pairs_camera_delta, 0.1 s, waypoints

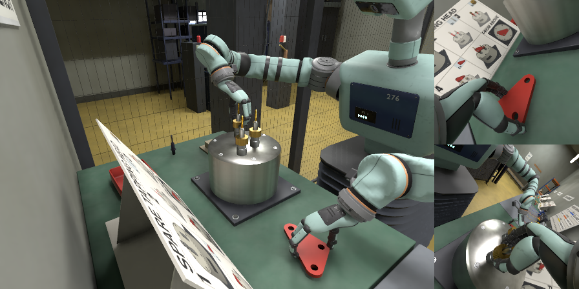R 61 -63 669, 3 89 46, 61 35 -72, 25, tips 12 19 104, 18 56 105, 3 57 105. L 197 210 491, 3 88 47, 99 -8 9, 64, tips 14 -3 105, 17 -79 105, 3 -79 105. Base. Camera 429, -3 -90 -44

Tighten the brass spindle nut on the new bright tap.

R: position x=+1 y=+0 z=+0 rotation rx=+0.1 ry=+14.3 rz=+7.1 grip=-16 thumb thumb_x=+1 thumb_y=+11 thumb_z=-2 index index_x=-1 index_y=-8 index_z=-2 middle middle_x=+0 middle_y=-3 middle_z=-1 | L: position x=+0 y=-1 z=+0 rotation rx=+0.0 ry=-0.1 rz=+0.1 grip=-15 thumb thumb_x=+2 thumb_y=-33 thumb_z=-5 index index_x=+0 index_y=+21 index_z=+0 middle middle_x=-1 middle_y=+11 middle_z=-1 | base forward=+0 left=+0 turn_left=+0.0
